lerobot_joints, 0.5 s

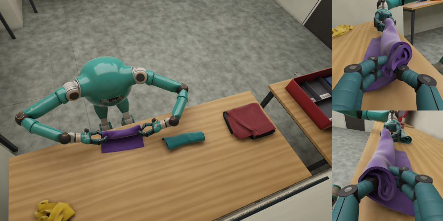R joints 44 88 -14 127 143 -35 12, 440 -118 859, 15 94 -29, 97 -9 22, 4, tips 0 -12 144, 12 8 145, -12 9 145. L joints 70 76 -32 105 146 -61 3, 477 111 858, -14 -94 -30, -95 22 -23, 0, tips 0 12 143, 12 -5 144, -12 -6 144. Torso joints 281. Base. Camera 1116 -74 2130, -48 27 -83, 37 92 8
{"right_j1.pos": 44.3, "right_j2.pos": 87.8, "right_j3.pos": -13.7, "right_j4.pos": 126.9, "right_j5.pos": 143.4, "right_j6.pos": -34.5, "right_j7.pos": 11.6, "right_grip.pos": 3, "right_thumb_x.pos": 0.0, "right_thumb_y.pos": -12.5, "right_thumb_z.pos": 144.0, "right_index_x.pos": 11.5, "right_index_y.pos": 8.0, "right_index_z.pos": 144.7, "right_middle_x.pos": -11.5, "right_middle_y.pos": 9.0, "right_middle_z.pos": 145.2, "left_j1.pos": 69.9, "left_j2.pos": 76.3, "left_j3.pos": -31.9, "left_j4.pos": 105.1, "left_j5.pos": 146.3, "left_j6.pos": -60.8, "left_j7.pos": 2.9, "left_grip.pos": 0, "left_thumb_x.pos": 0.0, "left_thumb_y.pos": 11.6, "left_thumb_z.pos": 143.5, "left_index_x.pos": 11.5, "left_index_y.pos": -5.4, "left_index_z.pos": 144.0, "left_middle_x.pos": -11.5, "left_middle_y.pos": -6.3, "left_middle_z.pos": 144.4, "t1.pos": 281.0, "forward.pos": 0.0, "left.pos": 0.0, "turn_left.pos": 0.0}

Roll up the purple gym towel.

{"right_j1.pos": 46.4, "right_j2.pos": 87.2, "right_j3.pos": -15.1, "right_j4.pos": 125.7, "right_j5.pos": 142.4, "right_j6.pos": -35.6, "right_j7.pos": 33.5, "right_grip.pos": 0, "right_thumb_x.pos": 0.0, "right_thumb_y.pos": 12.2, "right_thumb_z.pos": 129.8, "right_index_x.pos": 11.5, "right_index_y.pos": -9.6, "right_index_z.pos": 136.0, "right_middle_x.pos": -11.5, "right_middle_y.pos": -10.0, "right_middle_z.pos": 136.0, "left_j1.pos": 70.6, "left_j2.pos": 76.4, "left_j3.pos": -33.0, "left_j4.pos": 104.6, "left_j5.pos": 146.4, "left_j6.pos": -60.5, "left_j7.pos": 23.4, "left_grip.pos": 0, "left_thumb_x.pos": 0.0, "left_thumb_y.pos": -11.8, "left_thumb_z.pos": 130.6, "left_index_x.pos": 11.5, "left_index_y.pos": 11.3, "left_index_z.pos": 136.1, "left_middle_x.pos": -11.5, "left_middle_y.pos": 11.7, "left_middle_z.pos": 135.8, "t1.pos": 282.0, "forward.pos": 0.0, "left.pos": 0.0, "turn_left.pos": 0.0}
